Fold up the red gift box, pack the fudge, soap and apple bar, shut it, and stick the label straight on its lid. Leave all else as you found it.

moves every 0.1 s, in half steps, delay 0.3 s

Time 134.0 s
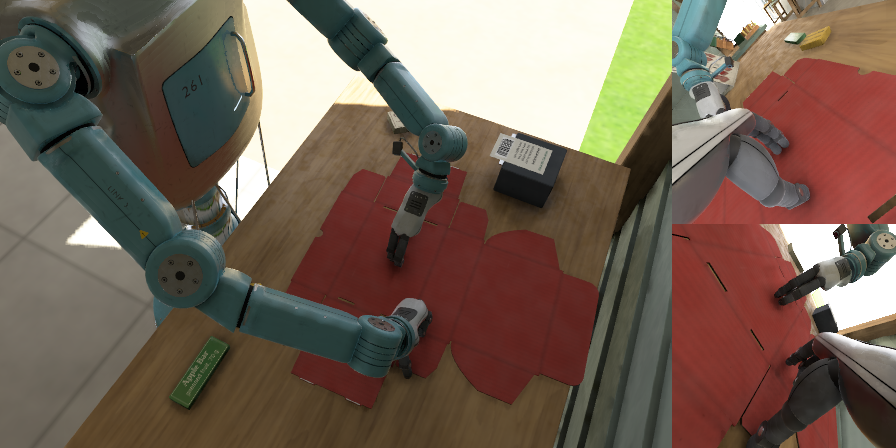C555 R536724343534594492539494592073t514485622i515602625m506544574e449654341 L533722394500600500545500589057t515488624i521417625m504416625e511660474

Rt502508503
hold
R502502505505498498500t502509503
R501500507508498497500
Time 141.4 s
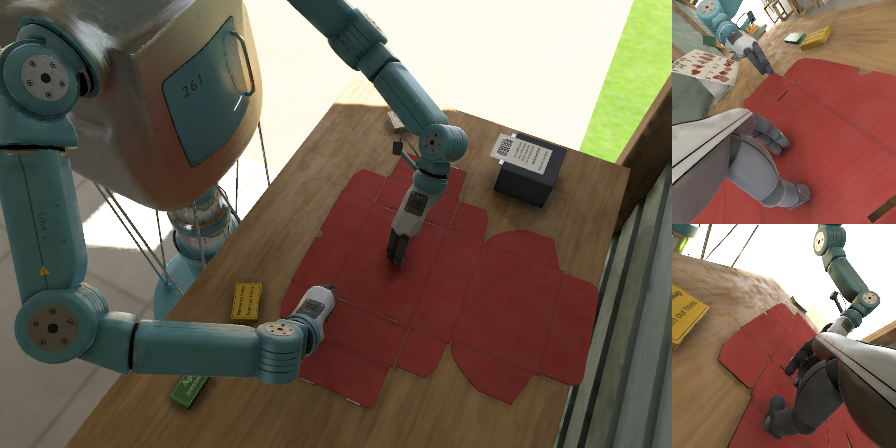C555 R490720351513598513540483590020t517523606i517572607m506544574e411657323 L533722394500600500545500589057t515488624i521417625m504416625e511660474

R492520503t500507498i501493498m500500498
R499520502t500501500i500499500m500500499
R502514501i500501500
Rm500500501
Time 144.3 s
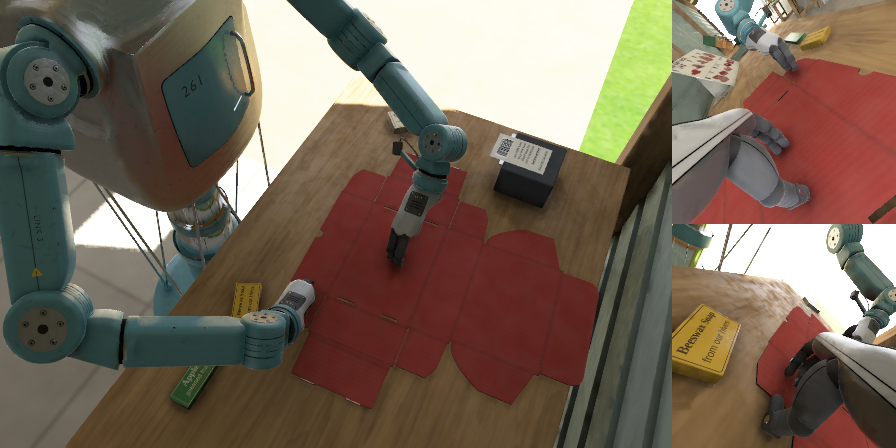C555 R482727358506599513541485590019t517522607i517569607m506544574e406659324 L533722394500600500545500589057t515489624i521417625m504416625e511660474

R505496504
Rt499505498
Rt499506498
hold
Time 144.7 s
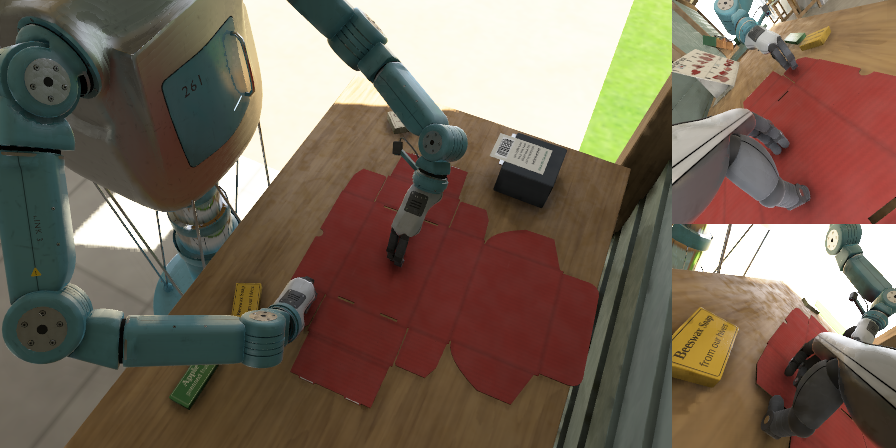C555 R482726358506599514541485590020t517522607i517569607m506544574e406659324 L533722394500600500545500589058t515489624i521417625m504416625e511660474

R504496506t499506497
R505490509t499507497
R507486510
R507482508t500507498
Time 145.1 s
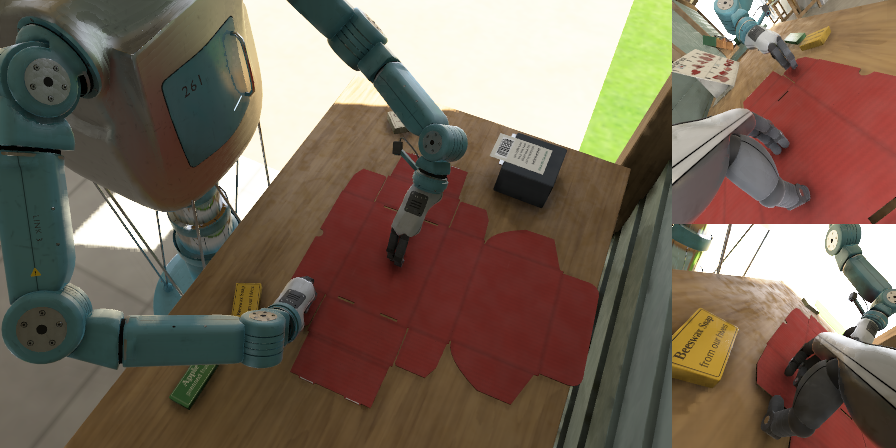C555 R482726358506599514541485590020t517522607i517569607m506544574e406659324 L533722394500600500545500589058t515489624i521417625m504416625e511660474

R505480504t500500501
R505478504t501497501
R507476510t501496501
R508478512t500497501
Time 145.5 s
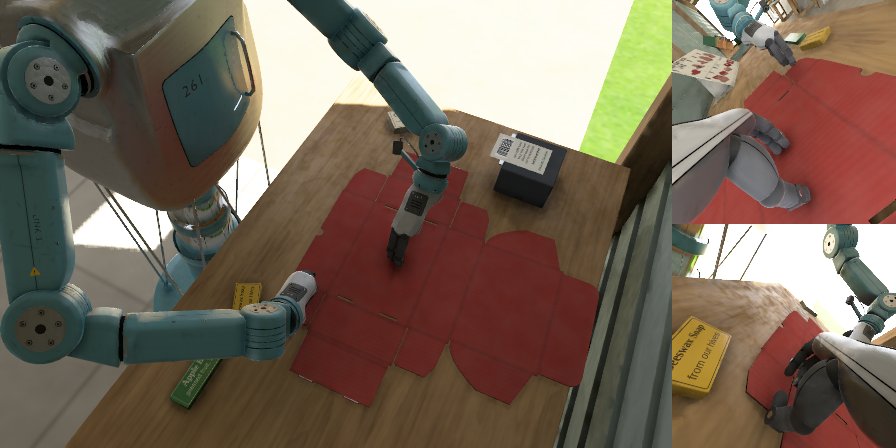C555 R483722360506599514541485590013t516529605i517569607m506544574e406658323 L533722394500600500545500589058t515490624i521417625m504416625e511660474

R508480512
R508480512
R507488508
hold
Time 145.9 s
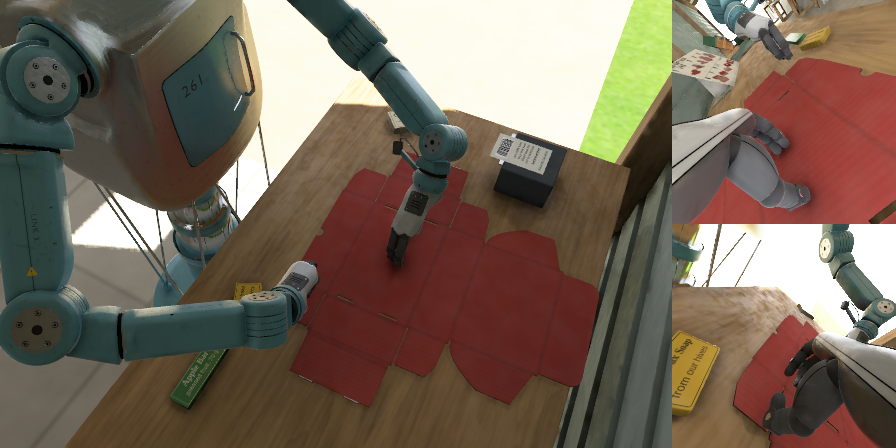C555 R484717362506599514541485590017t517525606i517569607m506544574e406657322 L533722394500600500545500589058t515490624i521417625m504416625e511660474

hold
hold
R505496518500512500500t500497500i500503500
R510490535499524502500t499492501i499508500e493498497
R511490543497528501500t498487507i498513507
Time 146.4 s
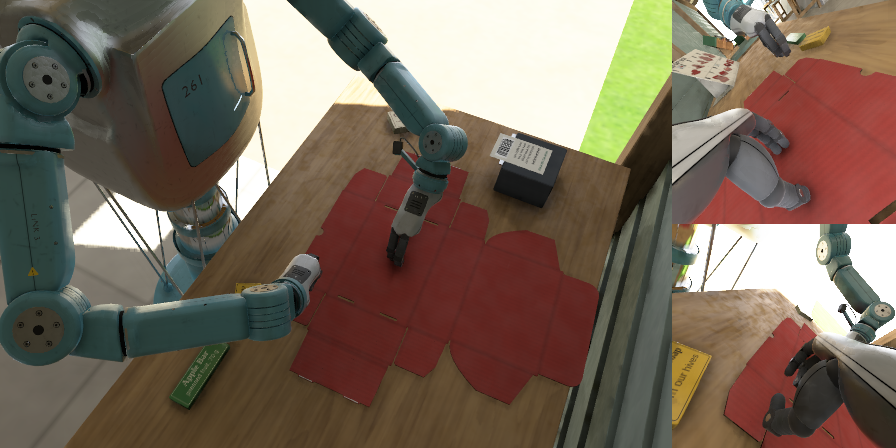C555 R485715364506599514541485590017t517525607i517569607m506544574e407657322 L533722394500600500545500589058t515490624i521417625m504416625e511660474

R509492542498528499500t498485513i498516516
R508494541500528500500t499484515i499514516
R510494540500528500500t502481511i500517510
R511496538500528500500t503481504i501516502
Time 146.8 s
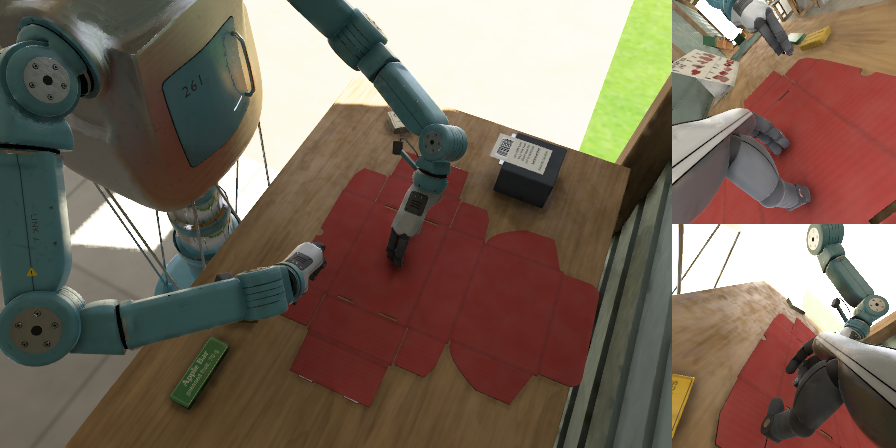C555 R486713370508599512554486583028t516518609i516577609m506544574e406657322 L533722394500600500545500589058t515490624i521417625m504416625e511660474

R510496535499528502500t502487500i501512498
R509498533499528502500t499493499
R509498533500528500500
R509498528499526502500t498499500
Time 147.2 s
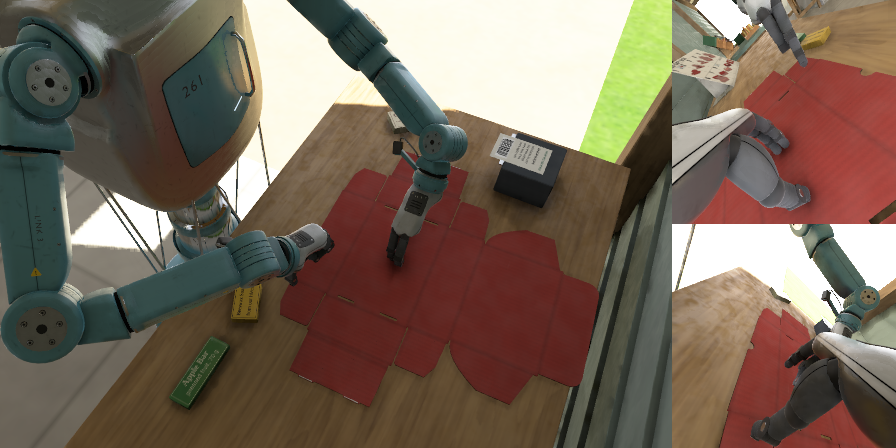C555 R488712378510599509570486570062t517495624i515600625m506544574e404660325 L533722394500600500545500589058t515490624i521417625m504416625e511660474

R510500527499526502500
R512502526499530502500
R513506524499532502500
R514508522499534502500
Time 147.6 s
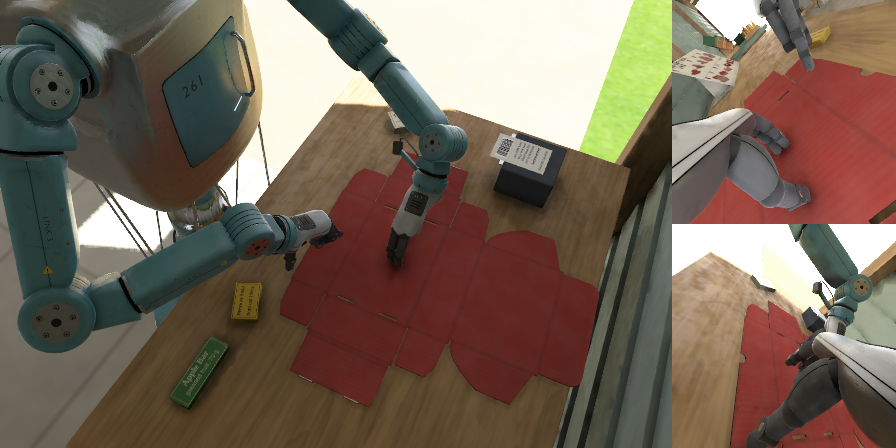C555 R490711385510599507583488554070t516488623i516601625m506544574e404667332 L533722394500600500545500589058t515490624i521417625m504416625e511660474

R515510520499534502500
R517510521499536502500
R517512521499536502500
R518514519497534501500
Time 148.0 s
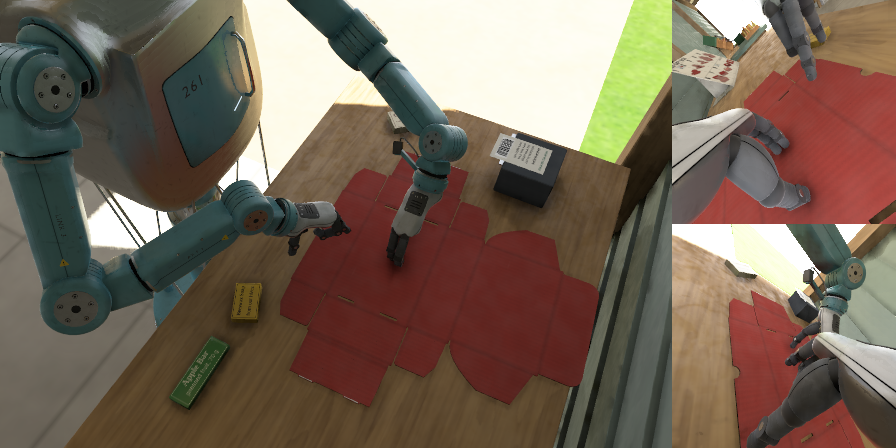C555 R492712391510599504594489533069t515488623i516601625m506544574e404675343 L533722394500600500545500589058t515490624i521417625m504416625e511660474

R519516515497530501500
R516516512499524502500
R516516509499520502500
R512516508500514500500
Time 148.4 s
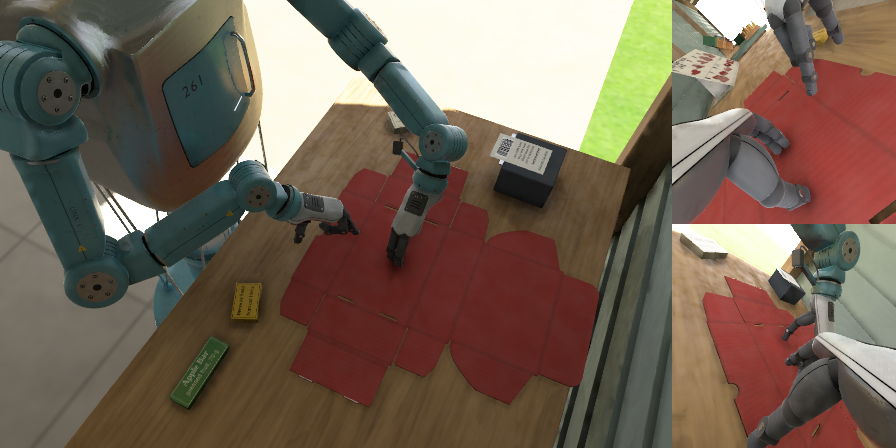C555 R496714395510600501599490507069t515488623i516601625m506544574e405682358 L533722394500600500545500589058t515490624i521417625m504416625e511660474

R506514505500506500500
R504514502
R504514502
R504514502
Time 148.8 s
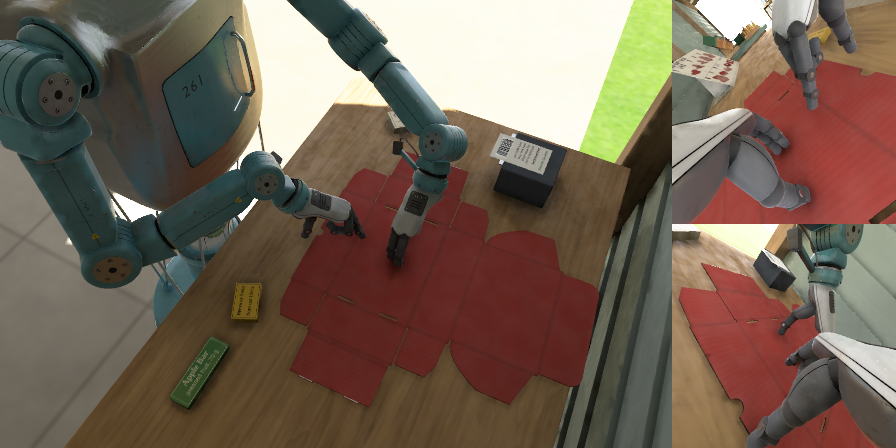C555 R498718397509600500599491492069t515488623i516601625m506544574e406684367 L533722394500600500545500589058t515490624i521417625m504416625e511660474

R502514501
hold
hold
hold
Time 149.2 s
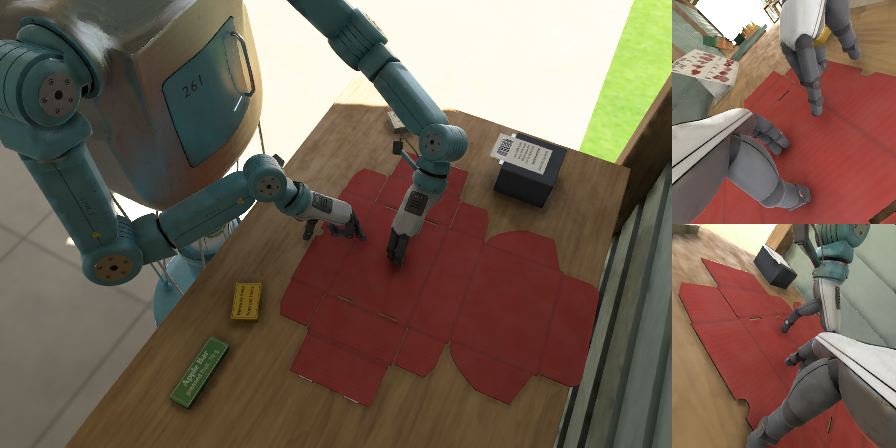C555 R499721398509600499599491491069t515488623i516601625m506544574e406684368 L533722394500600500545500589058t515490624i521417625m504416625e511660474

R503506497
R505510498
R505508498
R505504498
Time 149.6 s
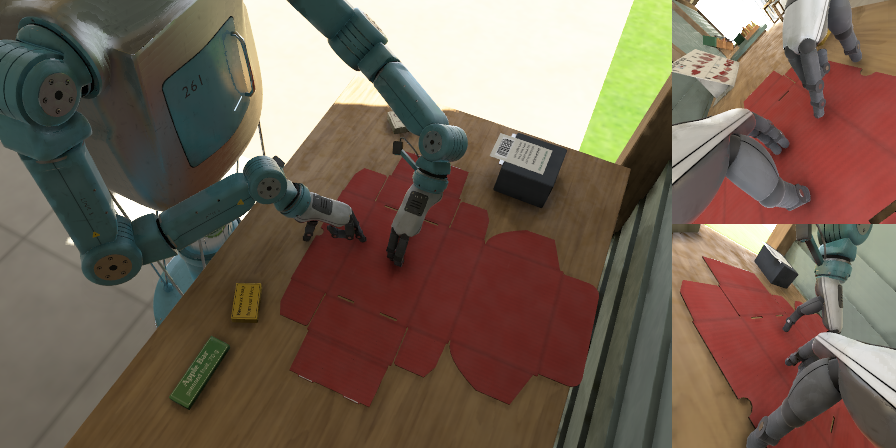C555 R499722398509600499599491491069t515488623i516601625m506544574e406685368 L533722394500600500545500589058t515490624i521417625m504416625e511660474

R506504496
R508504497
R509502495
R509502495
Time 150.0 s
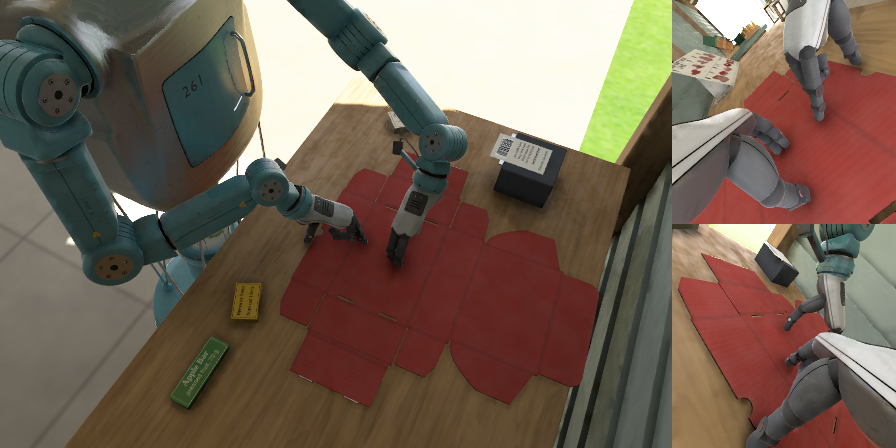C555 R500723398509600499599491491071t515487623i516601625m506544574e406684368 L533722394500600500545500589058t515490624i521417625m504416625e511660474

R510504493
R510502493t500503501
Rt499505502
hold
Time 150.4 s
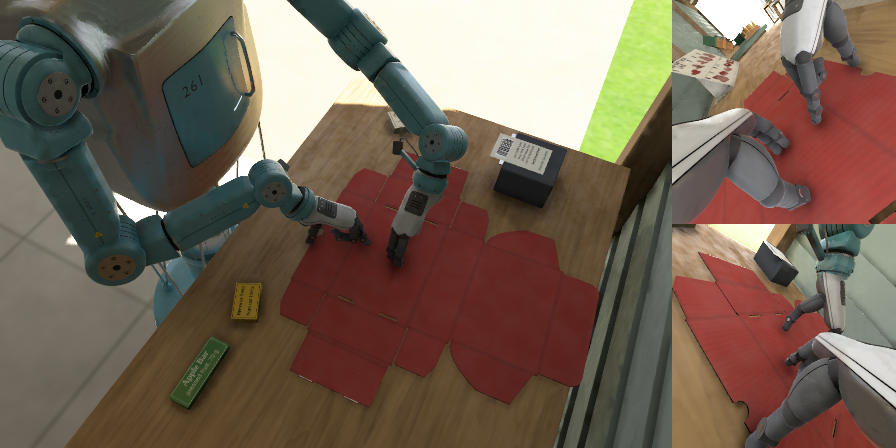C555 R501723397508600500599492491072t516485622i516601625m506544574e408684367 L533722394500600500545500589058t515490624i521417625m504416625e511660474

Rt498508503
hold
Rt497509503
R500502500t497510503
R497504503
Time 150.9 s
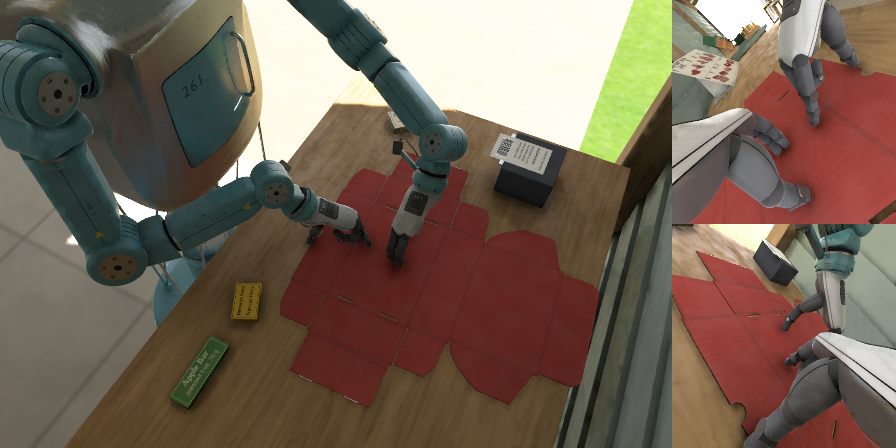C555 R502723397508600500599492491074t517484622i516601625m506544574e408684367 L533722394500600500545500589058t515490624i521417625m504416625e511660474

R495504502t497510503
R495504502
R495506502t498508502
R495508502
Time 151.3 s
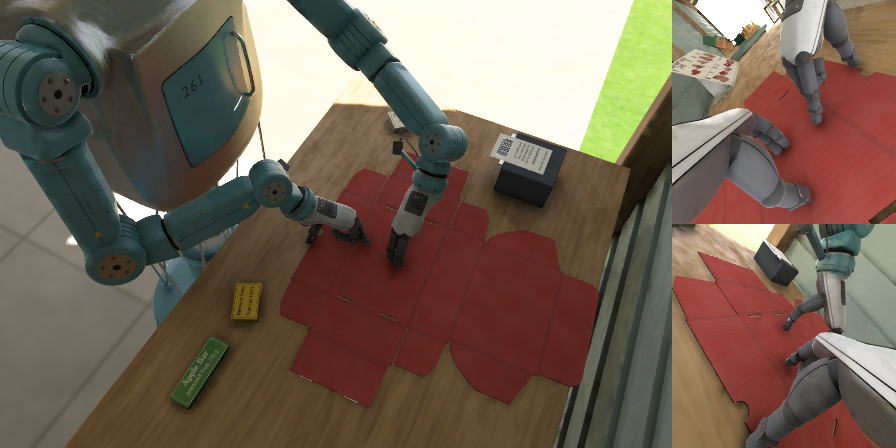C555 R501723397508600500599492491071t515487623i516601625m506544574e408684368 L533722394500600500545500589058t515490624i521417625m504416625e511660474

hold
Rt501504501
Rt501503501
Rt502502501
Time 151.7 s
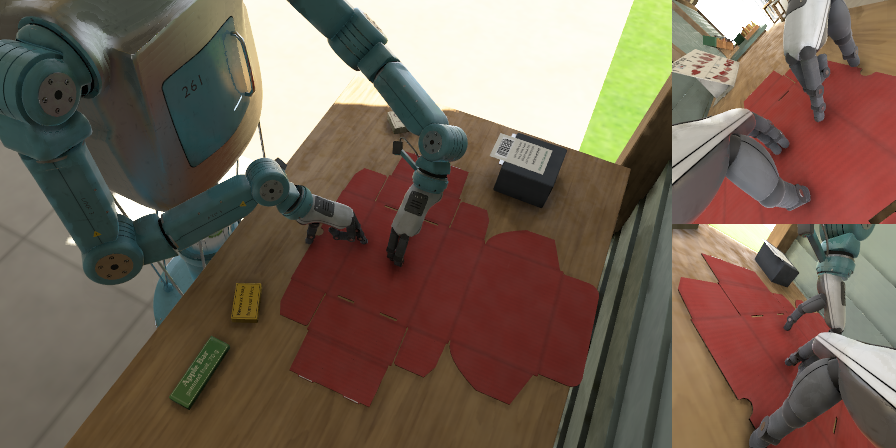C555 R499723398508600500599492491067t513491624i516601625m506544574e406685368 L533722394500600500545500589058t515490624i521417625m504416625e511660474

hold
Rt502501501
Rt502501500
Rt503500500
hold
Rt502499500
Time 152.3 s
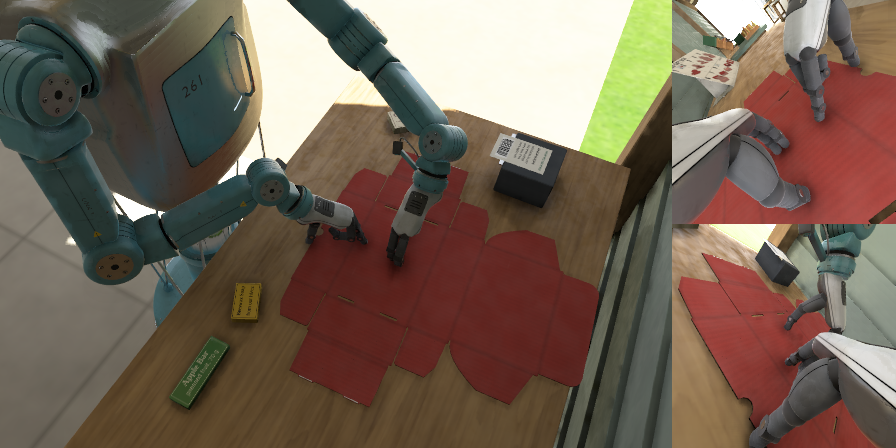C555 R499723398508600500599492491067t514491624i516601625m506544574e407685368 L533722394500600500545500589058t515490624i521417625m504416625e511660474

hold
Rt503499500
hold
R500508500t503499500
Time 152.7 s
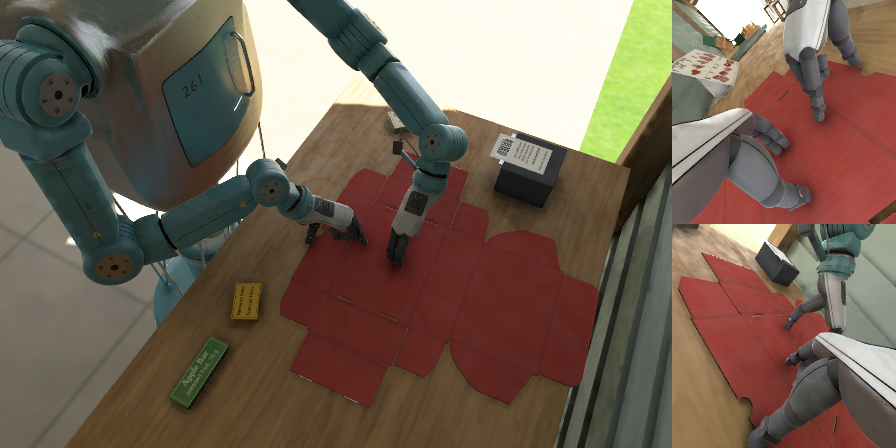C555 R500723398508600499599492491068t514490623i516601625m506544574e406685368 L533722394500600500545500589058t515490624i521417625m504416625e511660474

R503508497
R506506496t502499500
R508504497
R508502497
R505500498499502497500
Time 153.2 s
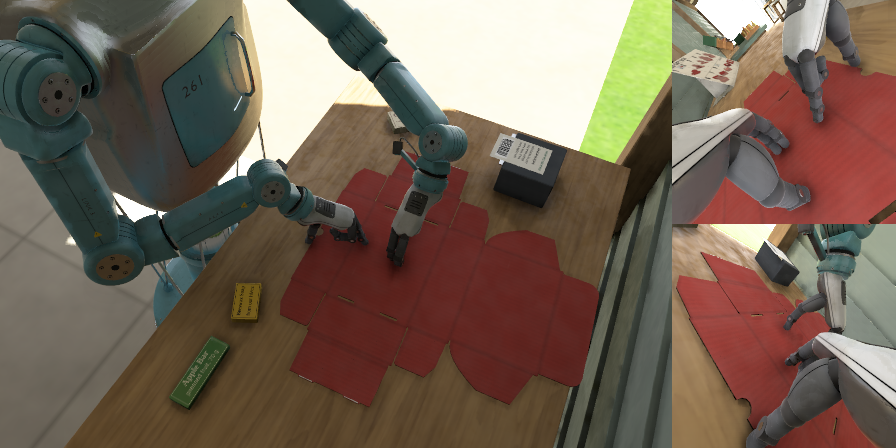C555 R500723397508600499599492491070t516487623i516601625m506544574e407684368 L533722394500600500545500589058t515490624i521417625m504416625e511660474

R503496499497502492500t500503501
R499492502492500483500t499504501e482500496
R497488503489500477500e470500497
R495484502487500472500t499504501e459500508
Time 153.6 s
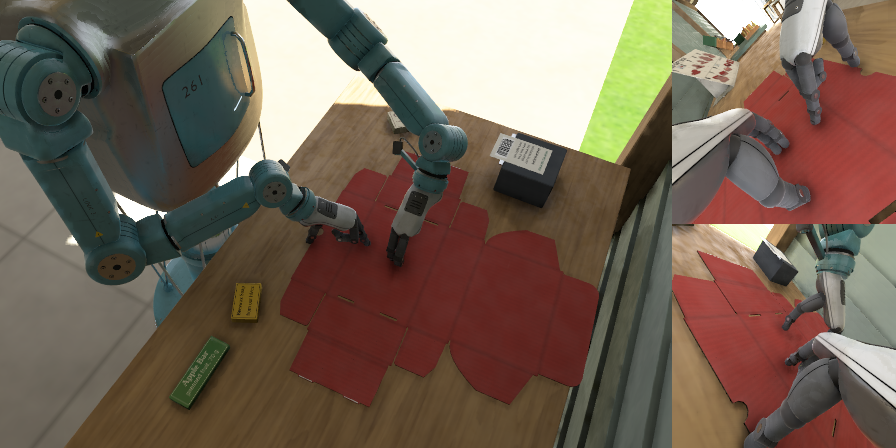C555 R501723397509600499599491491072t517485622i516601625m506544574e408684368 L533722394500600500545500589058t515490624i521417625m504416625e511660474

R494484504486500469500t498505501e455500512
R492488503486500469500
R493490501486500469500t498504501
R495490502487500472500
